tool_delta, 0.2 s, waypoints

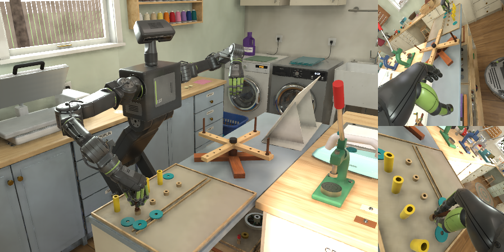R -181 610 896, 1 100 0, 100 -1 -3, 2, tips 15 35 124, 23 51 126, 7 53 125, -10 41 61, -21 40 56. L 219 457 1670, -1 100 0, 12 0 99, 72, tips 15 -3 124, 21 -90 125, 4 -90 126, -12 -91 121, -28 -93 108. Base. Camera 663, -1 36 93, 100 2 0

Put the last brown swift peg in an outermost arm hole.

R500499490500500500498t500506499i500501499m500499499r500500500l500500499 L500500500501499501499t500500501i500500501m500500500r500500500l500500500 B499500500
